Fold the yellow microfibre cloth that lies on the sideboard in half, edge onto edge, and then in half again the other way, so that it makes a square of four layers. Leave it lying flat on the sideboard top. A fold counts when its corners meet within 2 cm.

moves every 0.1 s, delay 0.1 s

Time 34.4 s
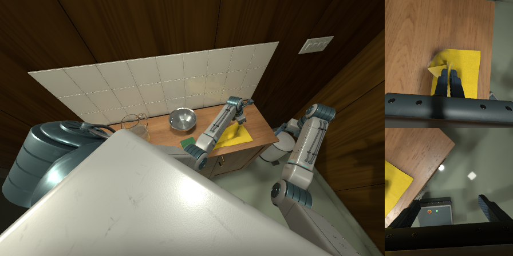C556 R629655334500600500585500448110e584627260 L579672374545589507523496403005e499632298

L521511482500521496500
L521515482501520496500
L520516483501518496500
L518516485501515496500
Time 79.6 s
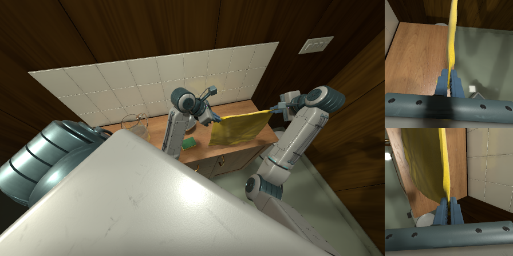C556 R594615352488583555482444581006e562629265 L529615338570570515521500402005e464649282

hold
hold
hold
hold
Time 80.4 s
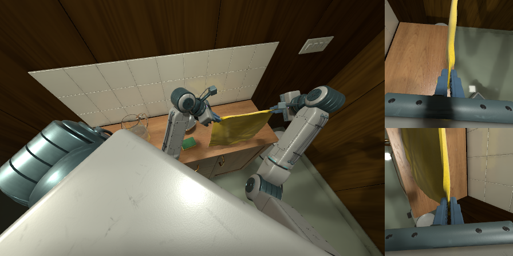C556 R594615352488583555482444581006e562629265 L529615338570570515521500402005e464649282

hold
hold
hold
hold
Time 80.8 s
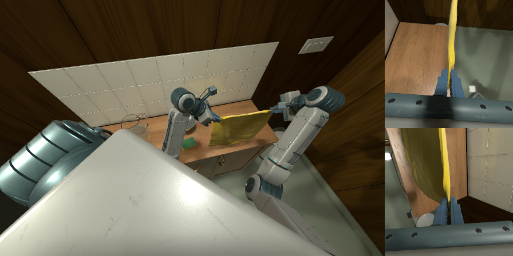C556 R594615352488583555482444581006e562629265 L529615338570570515521500402005e464649282

hold
hold
hold
hold
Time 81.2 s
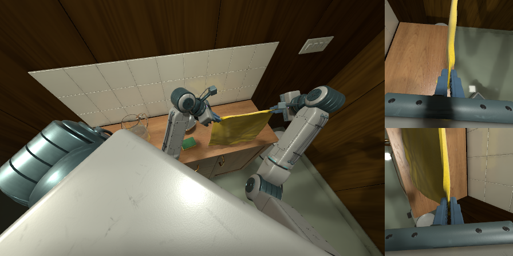C556 R594615352488583555482444581006e562629265 L529615338570570515521500402005e464649282

R499507504497500499500 L498508503499499503500
R498516509494499499500 L497517507499499506500
R496525515492499498500 L495526513498499510500
R495529520492500498500 L494530519498500511500
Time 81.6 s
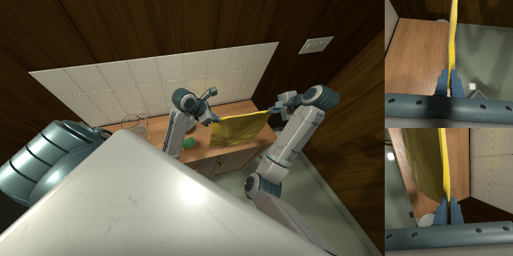C556 R594619355489585551481448583006e562628267 L529619340567573515522500402005e464649282

R494530523492500498500 L493530523498500511500
R494529525493500498500 L493528525498500510500
R494527525494500498500 L493527525498500510500
R494525525495500498500 L493527526498500510500
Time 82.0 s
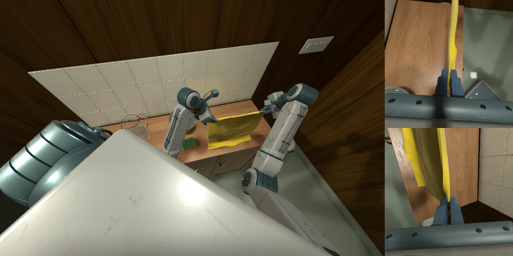C556 R592630363490590542480457588006e559625270 L527630348557582512522499402005e462648285

R494526525496500499500 L493529527498500510500
R494526526 L493529527499499509500
R494528527 L493528526499500507500
R494528527502501500500 L493527525499500505500
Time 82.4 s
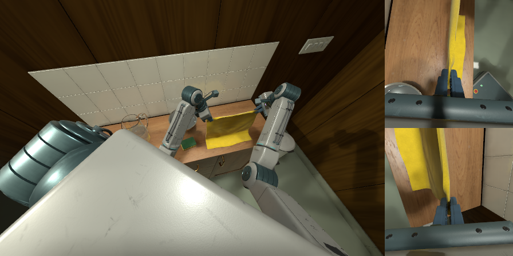C556 R590640372491592537480462590006e558621274 L524641358547588510522499402005e460647291

R493527526503501500500 L493526526500500505500
R493526525 L493527526500500505500
R494526525503500500500 L494527526500500505500
R495527526504500501500 L494527525499499504500
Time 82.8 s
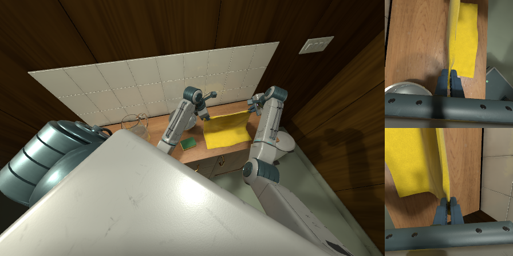C556 R587650382491592539480460589006e559618277 L522651368541591509521500402005e456646296

R495528526504500501500 L494526525499499504500
R495525525504500501500 L494525525500500504500
R495522521503500500500 L495522522500500504500
R497517516503500500500 L495518517500500503500
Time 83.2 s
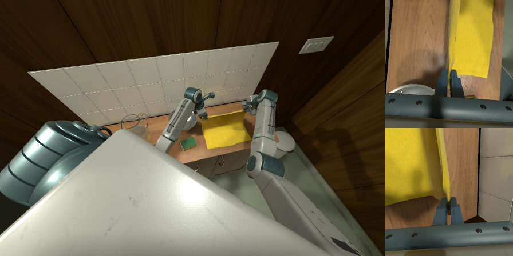C556 R585661392490590543480456588006e562613281 L520661377537593508522500402005e455645301

R498510509 L497510510
hold
L500499499
hold
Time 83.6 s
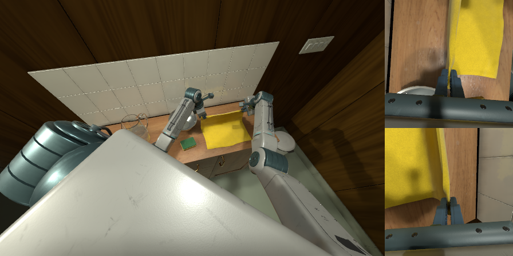C556 R584665395490589545480454587006e564610284 L519665381535593508522500402005e455644303

L500499498500500501500
hold
hold
hold
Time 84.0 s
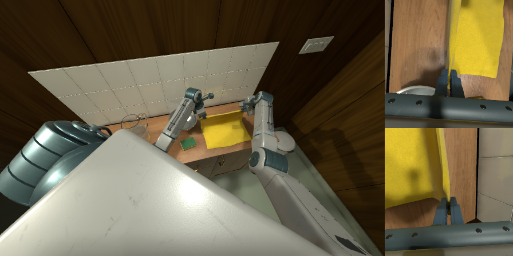C556 R584665396490589545480454587006e564610284 L519665381534594508522500402005e455644304

hold
R501497498 L500497498
hold
L501498498
hold
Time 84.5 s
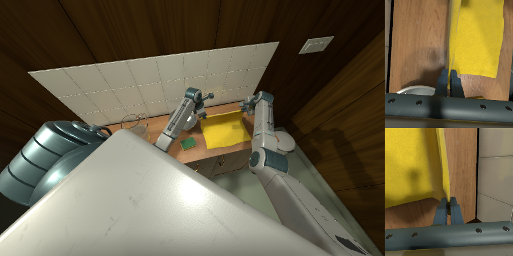C556 R585664396490589545480454587006e564610284 L519665381534594508522500402005e455644304

hold
hold
R504501490497500499500 L503500490
R507504480493501499500 L507503480500500501500
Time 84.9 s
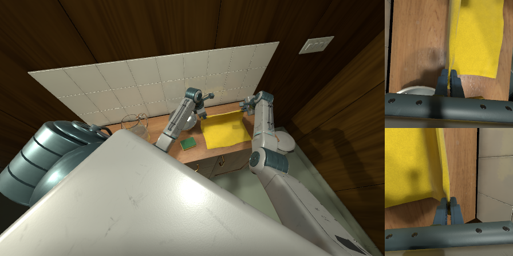C556 R585664395490589544480454587006e564610284 L519665380534594508522500402005e455644303

R511507469489501498500 L511507469500500502500
R513510462487500497500 L514509462
R514514459486500497500 L514512459500500502500
R514517459486500497500 L514516459500500502500
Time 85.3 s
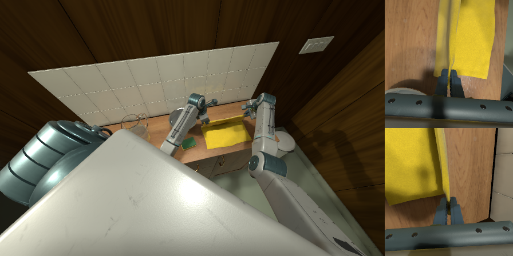C556 R588668385493594533480467592006e564613281 L523668370533594507522500402005e459646295

R513521462487500497500 L513520462500500503500
R512525465488500497500 L512524465
R510529469489500498500 L511528469
R508532474491500498500 L509531473500500501500
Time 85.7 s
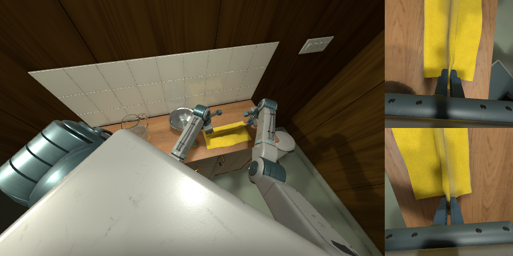C556 R593676373496598518479482596006e564617278 L528676357530595507522500402005e466649280

R507533479493500498500 L507534479500500501500
R505535484495500498500 L505535483
R503531489496500499500 L503531489500500501500
R502524493 L502524493
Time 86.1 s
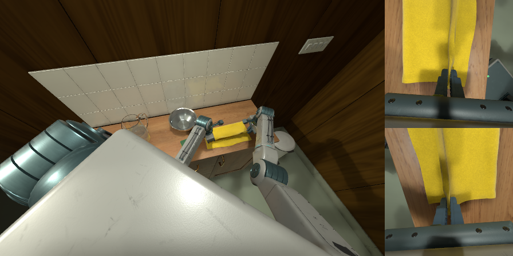C556 R595690365498600508479491597006e567618277 L530689350529595507522500402005e468649269

R501513497 L501514497
R500505498
hold
hold
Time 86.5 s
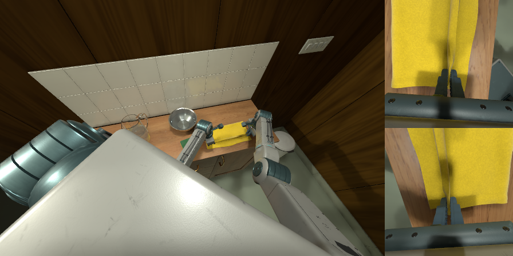C556 R596694365498600508479492597006e568617277 L531693349529596507522501402005e468650268

hold
hold
R499499499
R499499500 L499500500
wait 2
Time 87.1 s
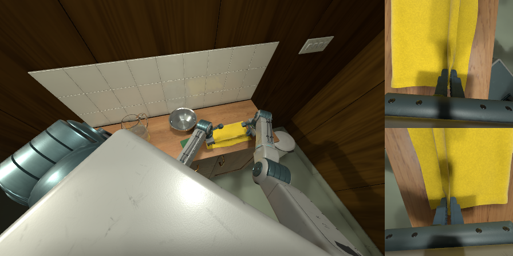C556 R595694365498600508479492597006e568617277 L531693349529596507522501402005e468650268

hold
R498489502502500500500 L499490503
R498480506503500500500 L498480507
R496470510505500501500 L496471513499501500500
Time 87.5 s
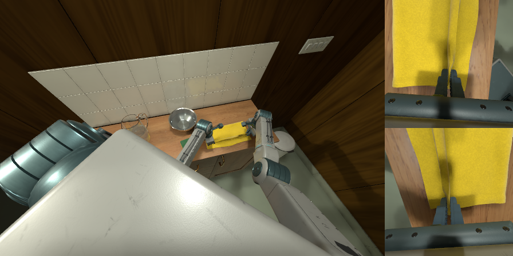C556 R595692366498600509479491597006e567617277 L530692350529595507522501402005e468650268

R496466514506500501500 L495466517
R494464519507500502500 L494465522
R494465523508500502500 L494466524500500499500
R493467526509500502500 L493469528501500498500
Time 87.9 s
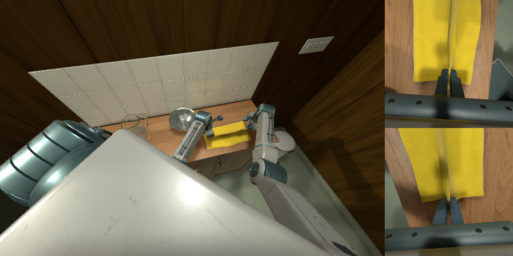C556 R593679372496598517479482596006e565617278 L528679358529595506521500402005e467649279

R492470528510500502500 L492472530
R491473530511500502500 L491475531501500498500
R491475532511500502500 L491477533500500498500
R491479533511500503500 L490481534500500497500
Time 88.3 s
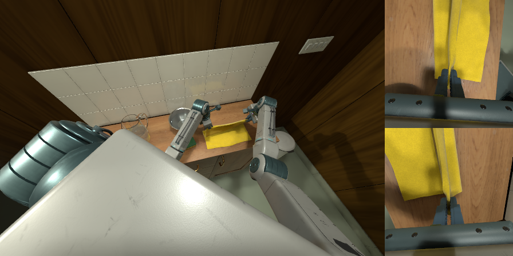C556 R591670383494595529480470593006e565613281 L526670369531595507521500402005e463647292

R491483532511500503500 L491485533501500497500
R492488527510500502500 L492490527
R494492519508500501500 L494494520
R497496509 L496497511
